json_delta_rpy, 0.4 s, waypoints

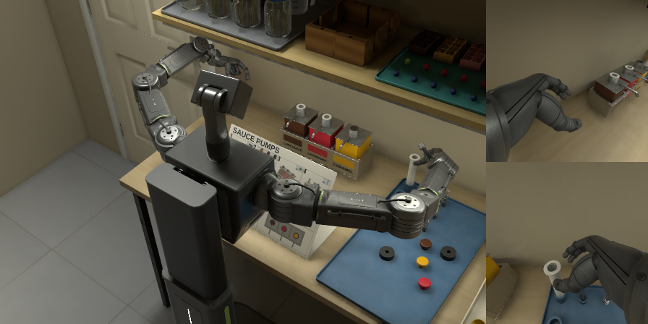R 623 -370 166, 18 68 -71, 97 -25 0, 43, tips 13 12 104, 20 68 105, 5 67 105, -8 34 55, -18 33 50. L 580 358 243, -16 -62 -77, -97 26 0, 49, tips 13 -8 104, 20 -70 106, 5 -70 106, -8 -34 55, -18 -33 50. Base. Camera -767 -805 1391, 56 50 -66, 62 -78 -6

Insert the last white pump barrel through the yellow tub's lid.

{"right": {"position": {"x": 5.2, "y": 24.1, "z": -25.3}, "grip": 0.55, "thumb": {"thumb_x": 0.0, "thumb_y": -0.4, "thumb_z": 0.1}, "index": {"index_x": -0.1, "index_y": 0.5, "index_z": -0.1}, "middle": {"middle_x": -0.1, "middle_y": -0.3, "middle_z": 0.0}, "ring": {"ring_x": 0.0, "ring_y": 0.2, "ring_z": -0.1}, "little": {"little_x": -0.3, "little_y": 0.5, "little_z": -0.5}}, "left": {"position": {"x": 0.0, "y": -0.1, "z": 0.0}, "thumb": {"thumb_x": 0.3, "thumb_y": 0.7, "thumb_z": 0.0}, "index": {"index_x": 0.0, "index_y": 0.2, "index_z": 0.0}, "middle": {"middle_x": 0.0, "middle_y": -0.1, "middle_z": 0.0}, "little": {"little_x": 0.3, "little_y": 0.1, "little_z": -0.1}}, "base": {"forward": -0.1, "left": 0.0, "turn_left": 0.0}}
